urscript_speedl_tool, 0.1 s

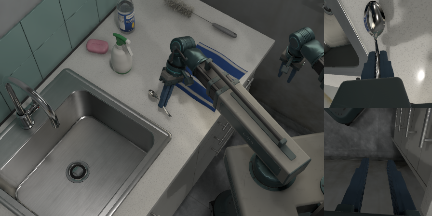R 476 1514 976, -1 100 1, -78 -1 62, 30. L 12 1480 838, -27 86 -43, 73 48 49, 6. Camera 2436, 1 87 48, 100 -1 0

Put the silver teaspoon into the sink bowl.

speedl(in_tool([-0.001, 0.000, 0.000, 0.00, 0.00, 0.00]), a=5) # right
rq_move(160) # right
speedl(in_tool([0.011, -0.206, 0.101, 0.03, -0.17, 0.05]), a=5) # left
rq_move(255) # left
